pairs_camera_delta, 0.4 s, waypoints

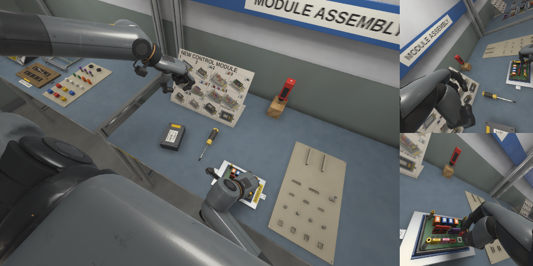R 167 205 697, 9 47 88, 88 -45 16, 0, tips 14 40 122, 24 53 124, 6 45 64, -14 42 57. L -76 -149 617, 0 57 82, -93 29 -20, 16, tips 18 -24 108, 26 -69 109, 6 -44 75, -13 -40 67. Base. Head 29 56. Camera 1650, 0 -56 -83

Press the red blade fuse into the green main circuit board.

R: position x=-1 y=+20 z=+28 rotation rx=-0.2 ry=-0.3 rz=+0.5 thumb thumb_x=+10 thumb_y=+18 thumb_z=-7 index index_x=-2 index_y=-19 index_z=-10 middle middle_x=+0 middle_y=+0 middle_z=+0 ring ring_x=+0 ring_y=-1 ring_z=+1 | L: position x=+1 y=+0 z=+0 grip=+1 thumb thumb_x=+0 thumb_y=+0 thumb_z=+0 index index_x=+0 index_y=+1 index_z=+0 middle middle_x=+0 middle_y=+0 middle_z=+0 ring ring_x=+0 ring_y=+0 ring_z=+0 | base forward=+0 left=+0 turn_left=+0.0 | head pan=-0.1 tilt=+0.0
